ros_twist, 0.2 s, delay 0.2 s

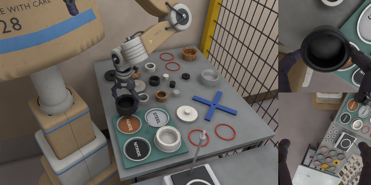R 283 -35 585, 0 0 -100, 0 100 0, 126, tips 0 -74 146, 0 74 147. L 127 241 83, 0 -1 -100, 94 33 0, 83, tips 0 52 146, 0 -47 147. Base. Camera 660 -111 740, -57 45 -69, 63 78 -1

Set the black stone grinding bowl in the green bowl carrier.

right_twist: {linear: {x: -0.002, y: -0.001, z: 0.000}, angular: {x: 0.00, y: 0.00, z: 0.00}}
right_gripper: {position: 0.126}
right_thumb: {thumb_x: 0.000, thumb_y: 0.000, thumb_z: 0.000}
right_index: {index_x: 0.000, index_y: 0.000, index_z: 0.000}
left_twist: {linear: {x: 0.134, y: -0.108, z: 0.000}, angular: {x: 0.00, y: -0.01, z: -0.24}}
left_gripper: {position: 0.068}
left_thumb: {thumb_x: 0.000, thumb_y: 0.000, thumb_z: 0.000}
left_index: {index_x: 0.000, index_y: 0.000, index_z: 0.000}
cmd_vel: {linear: {x: 0.000, y: 0.000}, angular: {z: 0.00}}
